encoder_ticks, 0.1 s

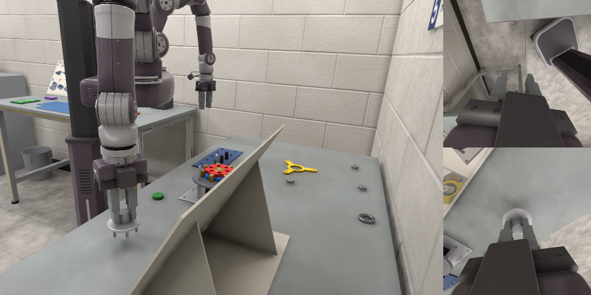R joints 88 41 31 96 0 11 -27, 70 -550 70, 0 -1 -100, -87 -49 0, 24. L joints 31 13 44 114 -1 10 -74, 287 323 146, -1 0 -100, -70 -72 0, 40. Torso joints 795. Base. Camera 202 -1127 409, 11 94 -31, 99 -11 4
3054,2520,2399,3137,2046,2177,1737,24,2398,2198,2543,3344,2034,2158,1207,40,795,0,0,2048

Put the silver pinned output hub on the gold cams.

2997,2421,2412,3230,2045,2171,1743,0,2398,2199,2543,3344,2036,2159,1206,40,795,0,0,2048
